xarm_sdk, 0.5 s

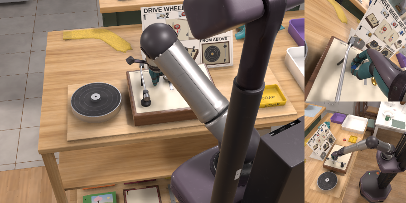R 634 -66 94, 0 0 -100, 81 -58 0, 9, tips 14 36 124, 24 58 126, 6 60 125, -10 43 56, -22 42 51. Base. Camera -392 533 1112, 63 -36 -69, -50 -87 0
arm.set_servo_cartesian([634.0, -66.3, 93.8, 179.9, -0.1, 54.4])
arm.set_gripper_position(76)
arm.move_thumb(14.2, 35.6, 124.2)
arm.move_index(23.7, 57.9, 125.6)
arm.move_middle(5.7, 60.4, 125.4)
arm.move_ring(-10.0, 43.2, 55.8)
arm.move_little(-21.7, 41.8, 50.5)
base.move(0.0, 0.0, 0.0)

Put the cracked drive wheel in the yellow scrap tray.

arm.set_servo_cartesian([633.3, -66.5, 125.5, 180.0, 0.0, 54.5])
arm.set_gripper_position(474)
arm.move_thumb(14.5, 13.1, 124.2)
arm.move_index(23.2, 80.7, 125.4)
arm.move_middle(5.8, 80.3, 125.3)
arm.move_ring(-9.9, 40.7, 60.8)
arm.move_little(-20.9, 38.5, 56.2)
base.move(0.1, -0.1, 0.0)
